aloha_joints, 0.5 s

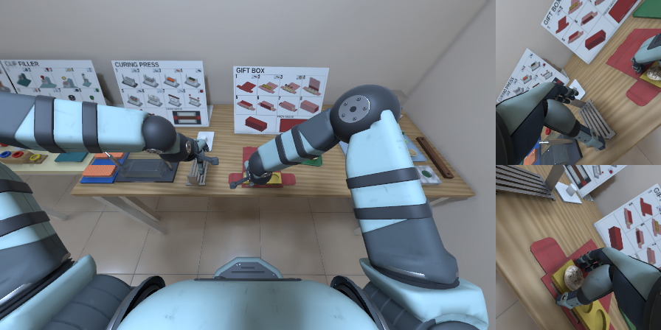R joints 119 -3 42 110 40 24 6, 482 -6 24, 0 0 -100, 98 18 0, 66, tips 12 0 105, 18 79 106, 3 79 105, -11 79 103. L joints 138 31 48 128 54 14 -2, 472 153 151, 0 0 -100, -100 1 0, 81, tips 13 10 103, 18 -89 104, 3 -90 105, -11 -90 102. Torso joints 683. Base. Head 0 54. Camera 127 1 606, 58 0 -81, 0 -100 0
[2.410, 0.541, 0.830, 2.229, 0.944, 0.236, -0.033, 1.00, 0.013, 0.010, 0.103, 0.018, -0.089, 0.104, 0.003, -0.090, 0.105, -0.011, -0.090, 0.102, 2.078, -0.046, 0.737, 1.918, 0.699, 0.413, 0.112, 0.82, 0.012, 0.000, 0.105, 0.018, 0.079, 0.106, 0.003, 0.079, 0.105, -0.011, 0.079, 0.103, 0.683, 0.000, 0.000, 0.000, 0.000, 0.949]

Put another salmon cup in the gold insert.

[2.409, 0.539, 0.831, 2.228, 0.944, 0.236, -0.032, 1.00, 0.013, 0.010, 0.103, 0.018, -0.089, 0.104, 0.003, -0.089, 0.105, -0.011, -0.090, 0.102, 2.215, 0.050, 0.761, 1.974, 0.690, 0.309, 0.053, 0.81, 0.012, 0.000, 0.105, 0.018, 0.079, 0.105, 0.003, 0.078, 0.105, -0.011, 0.079, 0.103, 0.683, 0.000, 0.000, 0.000, 0.000, 0.949]
